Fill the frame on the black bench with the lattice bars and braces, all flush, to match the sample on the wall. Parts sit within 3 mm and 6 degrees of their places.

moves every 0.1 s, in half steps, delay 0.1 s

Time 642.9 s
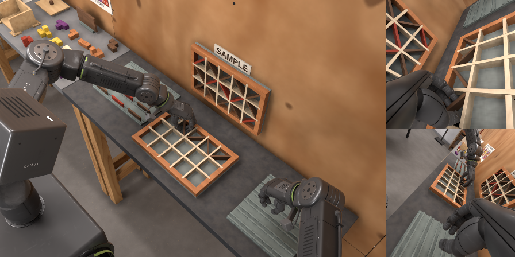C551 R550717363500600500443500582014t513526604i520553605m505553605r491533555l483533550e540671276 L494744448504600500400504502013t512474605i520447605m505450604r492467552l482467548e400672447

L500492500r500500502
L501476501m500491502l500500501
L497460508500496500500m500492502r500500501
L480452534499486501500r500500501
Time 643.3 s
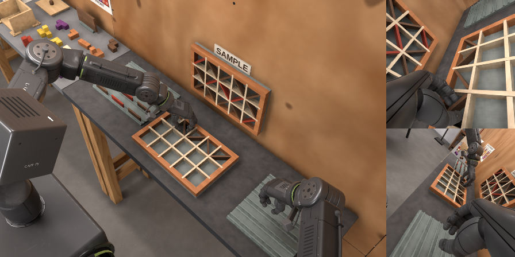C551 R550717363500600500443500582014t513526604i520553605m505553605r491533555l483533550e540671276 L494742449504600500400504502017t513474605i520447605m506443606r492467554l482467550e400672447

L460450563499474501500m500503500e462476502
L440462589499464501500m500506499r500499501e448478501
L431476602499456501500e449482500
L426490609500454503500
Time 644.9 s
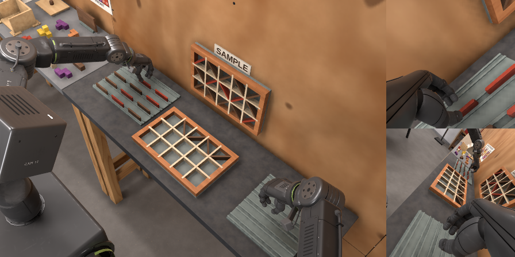C551 R550717363500600500443500582014t513526604i520553605m505553605r491533555l483533550e540671276 L458739504501600499430500429015t513474605i520447605m506446605r492466555l482467550e383670447

L499500499
hold
hold
L499510496
L499520496503500500500
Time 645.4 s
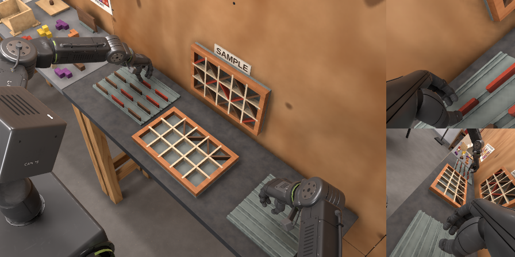C551 R550717363500600500443500582014t513526604i520553605m505553605r491533555l483533550e540671276 L458739504500600499430500428015t513474605i520447605m506446605r492466555l482467550e383670447

L499526493
L497526494503498500500
hold
hold
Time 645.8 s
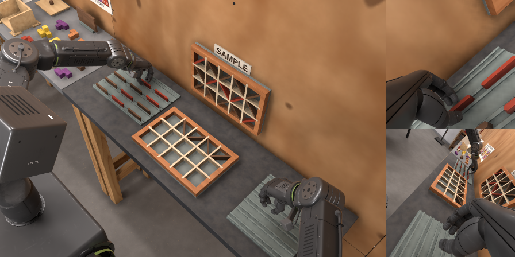C551 R550717363500600500443500582014t513526604i520553605m505553605r491533555l483533550e540671276 L458743504500600500431501428015t513474605i520447605m506446605r492466555l482467550e383671447

L500502497
hold
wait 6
L497498497t500495500i500504500m499505500
hold
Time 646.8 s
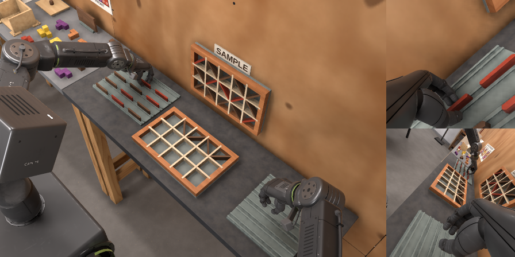C551 R550717363500600500443500582014t513526604i520553605m505553605r491533555l483533550e540671276 L458744503500600501431501428015t513474605i520447605m506446605r492466555l482467550e384672447

Lt500495500i500504500m500505500
Lt500495500i500504500m500505500
Lt500495500i500504500m500501500
Li500505500m500500499
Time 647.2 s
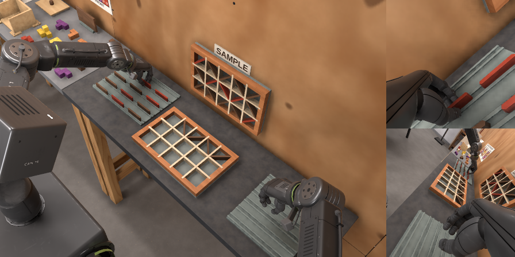C551 R550717363500600500443500582014t513526604i520553605m505553605r491533555l483533550e540671276 L458744503500600501431501428005t513469605i520452605m505451606r492466555l482467550e383672447

Lt500495498i500501499m500504498
L497500497t501490496i499504498m500507497r500500498l500500499
Lt501486494i498506497m499508497l500500498
Lr500500497l501500498
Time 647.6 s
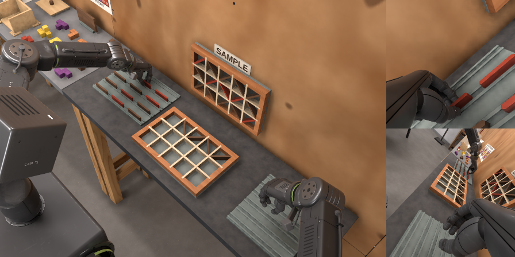C551 R550717363500600500443500582014t513526604i520553605m505553605r491533555l483533550e540671276 L458744503500600501431501428003t513468605i520452605m505453605r492466555l482467550e383672447

L497490497i499507497l501500498
L497474497t502487495r500500498l501500498
L505456488500496500500r500500498l500500498
L516440470501488499500e495464497
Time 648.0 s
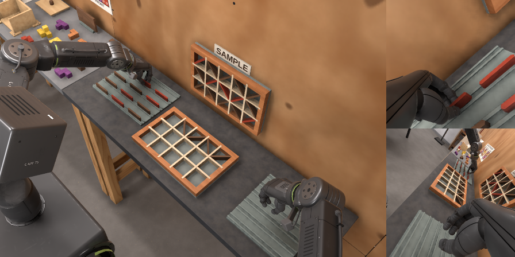C551 R550717363500600500443500582014t513526604i520553605m505553605r491533555l483533550e540671276 L457743503500600501431501428001t512467604i520453605m504453605r492466552l483467547e383671447

L530440446500476497500r500500498l500500498e501468499
L541452426500464497500e507478499
L549470413500456494500r500500498l500499498
L555484408502454493500
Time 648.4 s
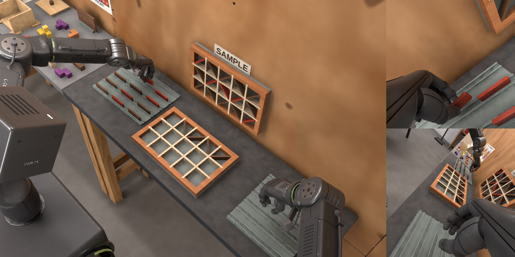C551 R550717363500600500443500582014t513526604i520553605m505553605r491533555l483533550e540671276 L462734495501600501441501419001t513467604i520453605m504453605r492466550l482467545e382666447

L558492405502452493500
L558498403500452494500r499499499l500499499
L559498401500452494500e581492500
L556500401500452494500e595486495
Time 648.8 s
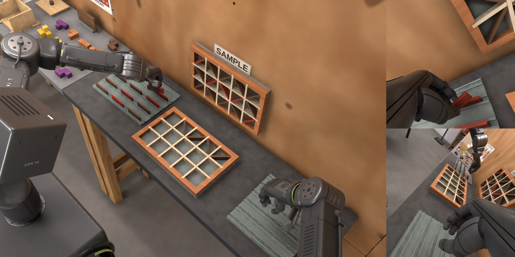C551 R550717363500600500443500582014t513526604i520553605m505553605r491533555l483533550e540671276 L471732482504600502462504408001t513467604i520453605m504453605r492466548l482466544e388666447

L555502405500454494500e597486491
L553506409502456496500t501487495r500499499e604484484
L545514422502462496500e602480479
L534524440500470497500e589480477
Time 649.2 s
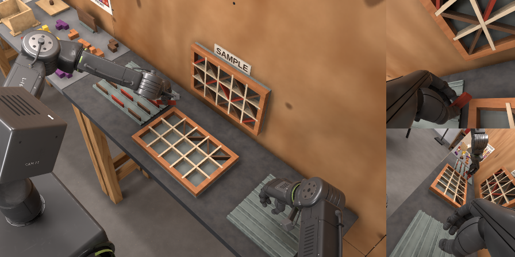C551 R550717363500600500443500582014t513526604i520553605m505553605r491533555l483533550e540671276 L480733467506600504487505401001t513467604i520453605m504453605r491465548l482465543e402664446

L522524459500480497500e563486481
Le537494488
hold
hold
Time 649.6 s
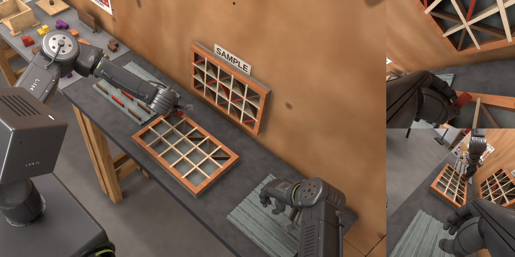C551 R550717363500600500443500582014t513526604i520553605m505553605r491533555l483533550e540671276 L485736458507600506501506400001t513467604i520453605m504453605r491465547l482465543e414661443

L497500500
hold
hold
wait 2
L496500501
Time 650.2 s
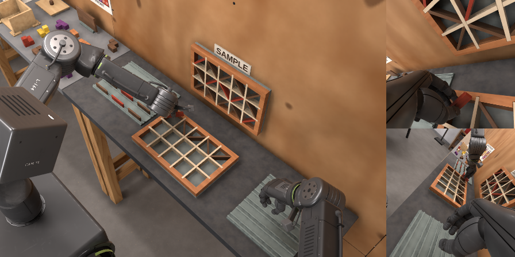C551 R550717363500600500443500582014t513526604i520553605m505553605r491533555l483533550e540671276 L486737458507600505502505400001t513467604i520453605m504453605r491465547l482465543e415661443

hold
hold
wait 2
L501504499503502500500
L503510497504506502500
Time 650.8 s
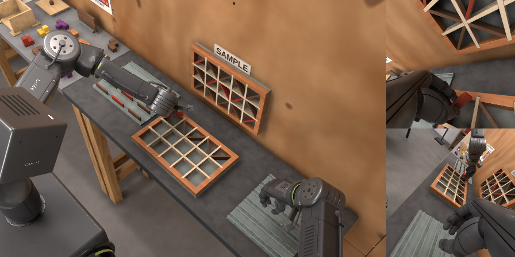C551 R550717363500600500443500582014t513526604i520553605m505553605r491533555l483533550e540671276 L485737459507600505502505400001t513467604i520453605m504453605r491465547l482465543e415661443

L502516496
L499516499503506503500
L493512498503506506500
L490508498501504510500
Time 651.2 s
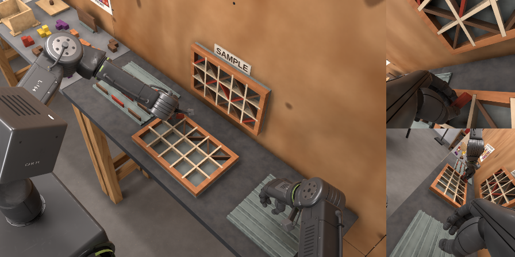C551 R550717363500600500443500582014t513526604i520553605m505553605r491533555l483533550e540671276 L486739458506600507498507400001t513467604i520453605m504453605r491465547l482465543e416662443

L492506497499502511500e517492492
L495504497501500513500i498507497r500499500e525488489
L497502500501496510500
L496500501501492507500e526488487
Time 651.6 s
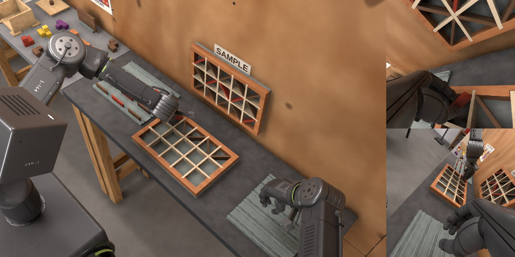C551 R550717363500600500443500582014t513526604i520553605m505553605r491533555l483533550e540671276 L485740458499600508497508400001t513467604i520453605m504453605r492464547l482465543e419661442

L496500501500490506500m500507497
L496500504500490503500
L496500501500496503500
L497500500500504503500
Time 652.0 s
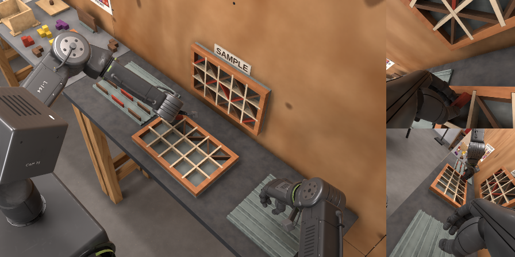C551 R550717363500600500443500582014t513526604i520553605m505553605r491533555l483533550e540671276 L485741458496600507501507400001t513467604i520453605m505453605r492464547l482465543e421660441

L497500497500508503500
L497500497500510500500
L499502499500506500500
L500504500500500500500
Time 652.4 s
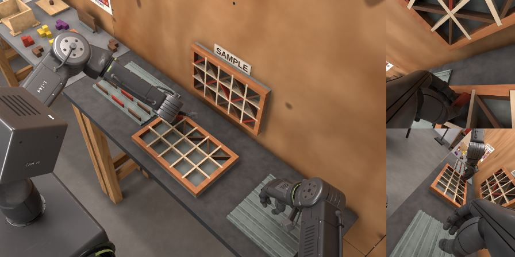C551 R550717363500600500443500582014t513526604i520553605m505553605r491533555l483533550e540671276 L485741458496600508497507400001t513467604i520453605m505453605r492464547l482465543e421660440

L500510500
L500514500501496501500
L499518501
L497516500
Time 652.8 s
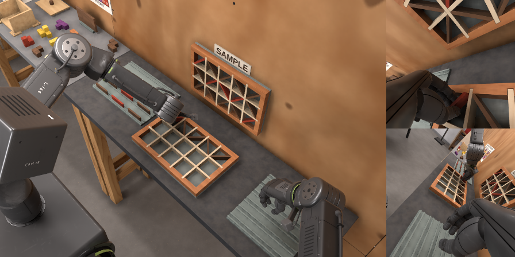C551 R550717363500600500443500582014t513526604i520553605m505553605r491533555l483533550e540671276 L485743458495600508498508400001t513467604i520453605m505453605r492464547l482465543e422661440

L497512500500500500500
hold
hold
hold
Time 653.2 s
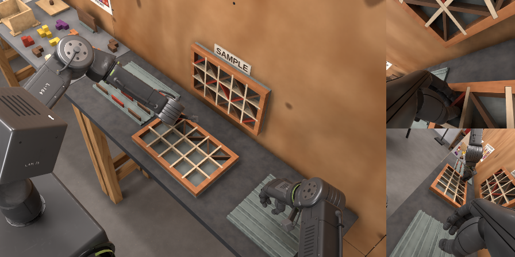C551 R550717363500600500443500582014t513526604i520553605m505553605r491533555l483533550e540671276 L485744458495600508499508400001t513467604i520453605m505453605r492464547l482465543e423662440

hold
Lt500494498i499503499m500504498
Lt501500500i500500501m500501500
Lt500501500i500499500m500499500
Lt500501500i500498500m500498500
Lt500502500m500497500
L497500500t500502500i500497500m500496500
Lt500504500i500497500m500494501
Lt500503500i500499500m500493501
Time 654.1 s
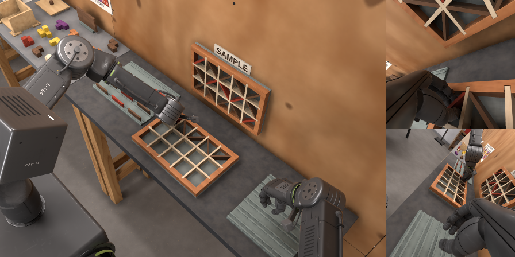C551 R550717363500600500443500582014t513526604i520553605m505553605r491533555l483533550e540671276 L485744458494600508498508400006t512470605i519450605m505452605r492464547l482465543e423662440

Lm499493501
Lm499493501
Li501499500m499493502
Lm499492502
L494498503
L496494504m500492502
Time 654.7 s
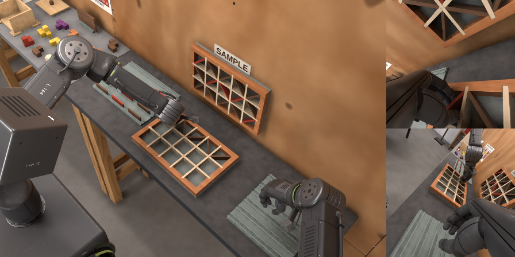C551 R550717363500600500443500582014t513526604i520553605m505553605r491533555l483533550e540671276 L486744458495600508498508400011t512473605i520450605m504450604r492464547l482465543e423662440

L496486504m500492502
L496470504m500491503
L486460515499506499500e477472504
L470452532497516500500m500497501
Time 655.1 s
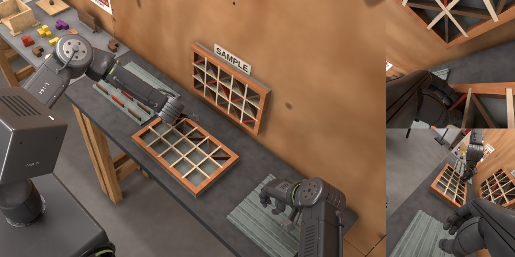C551 R550717363500600500443500582014t513526604i520553605m505553605r491533555l483533550e540671276 L485742458494600508498508400015t512473605i520449605m505442606r492464547l482465543e422662440

L452456554496528498500t500501500m500502499r500500501l500500501
L438466566494538500500i500499500m500505499r500502503
L431480573493542498500m501505499r500501503l500502504e377508530
L426492577493544498500t500501500r500501505l500501503e371530527
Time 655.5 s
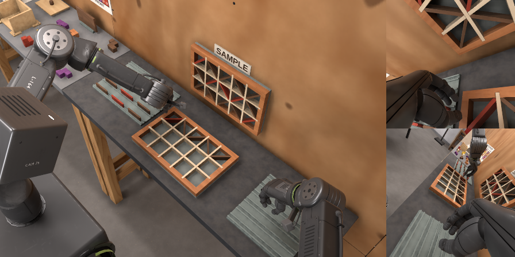C551 R550717363500600500443500582014t513526604i520553605m505553605r491533555l483533550e540671276 L478735466496600506483505402015t512474605i520448605m505444606r492465549l482465544e411657443

L425498578495544497500i500499500r500501504l501502503e369548521
L423500579496544498500r500501504l501501502e373552511
L423500579496544498500l501501502e387548502
L425500578496546498500r500500502e398542494
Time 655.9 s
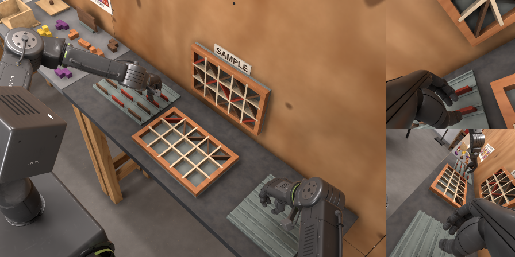C551 R550717363500600500443500582014t513526604i520553605m505553605r491533555l483533550e540671276 L467735479498600503459502409015t512474605i520447605m506446606r492466554l482468548e390662447

L428502575496544498500l500500501e420532491
L431506570496542498500l500500501e437520489
L440512562497536497500
L452520548497528497500
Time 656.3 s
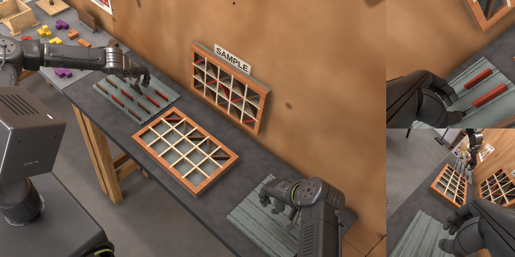C551 R550717363500600500443500582014t513526604i520553605m505553605r491533555l483533550e540671276 L455736491499600500438499421015t512474605i520447605m506446606r492466555l482468549e375668446

L468520534499518499500l500499501
hold
hold
hold
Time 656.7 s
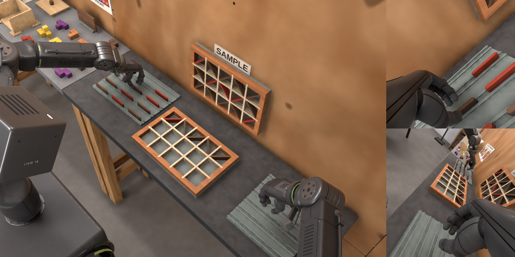C551 R550717363500600500443500582014t513526604i520553605m505553605r491533555l483533550e540671276 L450739496500600499430499428015t512474605i520447605m506446606r492466555l482467550e372670445

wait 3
L499498496
L500498494
hold
hold
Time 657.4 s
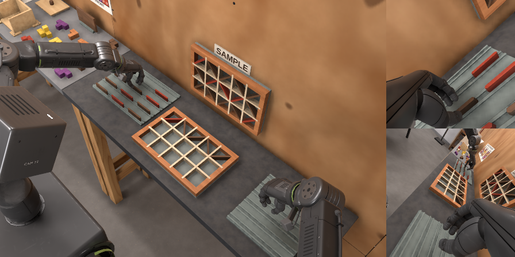C551 R550717363500600500443500582014t513526604i520553605m505553605r491533555l483533550e540671276 L450739496500600499430499428015t512474605i520447605m506446606r492466555l482467550e372670445

hold
L499510499
L499520499501500499500
L499528499
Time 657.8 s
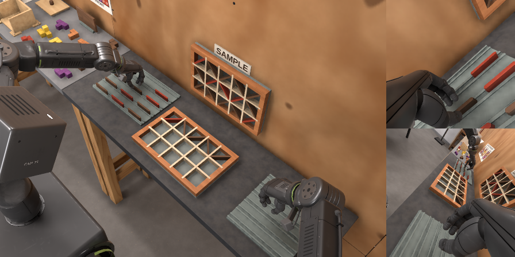C551 R550717363500600500443500582014t513526604i520553605m505553605r491533555l483533550e540671276 L450740496500600500430499428015t512474605i520447605m506446606r492466555l482467550e372670445

L499528499
hold
hold
L499502499
